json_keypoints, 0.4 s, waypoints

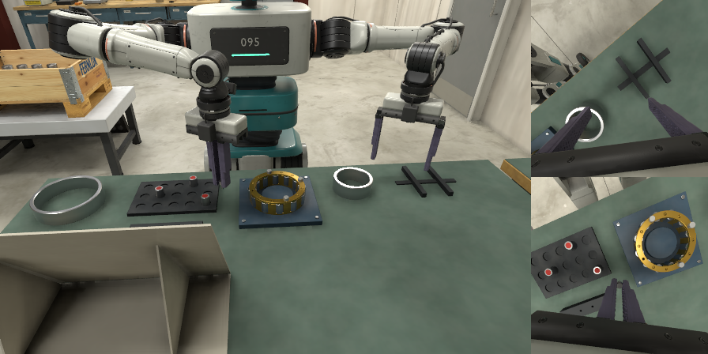R 411 -73 965, 0 -1 -100, 47 88 0, 12. L 316 384 952, 0 0 -100, 47 88 0, 122. Base. Camera 1078 24 1405, -84 1 -55, 2 100 -2
{"right": {"points": [410.8, -72.8, 1084.7, 403.3, -87.4, 964.8, 418.2, -59.5, 964.6]}, "left": {"points": [315.8, 384.5, 1072.3, 349.5, 446.8, 952.2, 282.5, 321.9, 952.3]}, "base": [0.0, 0.0, 0.000]}

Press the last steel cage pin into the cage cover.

{"right": {"points": [387.4, -11.8, 1086.3, 382.7, -20.5, 966.3, 392.2, -2.9, 966.3]}, "left": {"points": [315.5, 384.7, 1072.2, 349.3, 446.8, 952.1, 282.3, 321.9, 952.4]}, "base": [-0.1, 0.0, 0.000]}
